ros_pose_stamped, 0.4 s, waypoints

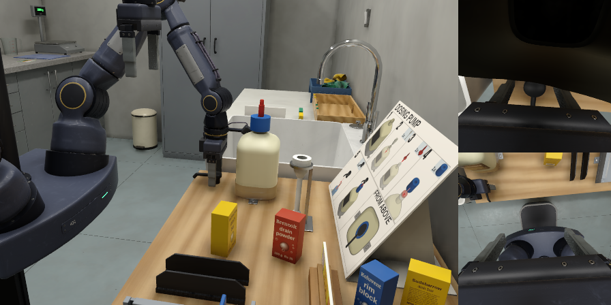R 307 32 352, 0 0 -100, 0 -100 0, 110. L 416 264 19, 0 0 -100, 0 -100 0, 73. Base. Camera 618 -718 454, -15 93 -34, 98 17 3
right_pose: {position: {x: 0.3071, y: 0.0316, z: 0.3525}, orientation: {x: 1.000, y: 0.000, z: -0.001, w: 0.001}}
right_gripper: {position: 0.1100}
left_pose: {position: {x: 0.4158, y: 0.2641, z: 0.0187}, orientation: {x: -1.000, y: -0.001, z: 0.002, w: 0.001}}
left_gripper: {position: 0.0727}
base: {forward: 0.0000, left: 0.0000, turn_left: 0.000}

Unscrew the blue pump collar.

right_pose: {position: {x: 0.3072, y: 0.0316, z: 0.3525}, orientation: {x: 1.000, y: 0.000, z: 0.000, w: 0.001}}
left_pose: {position: {x: 0.4161, y: 0.2638, z: 0.1539}, orientation: {x: -0.984, y: 0.180, z: 0.001, w: -0.001}}
base: {forward: 0.0001, left: 0.0001, turn_left: 0.000}
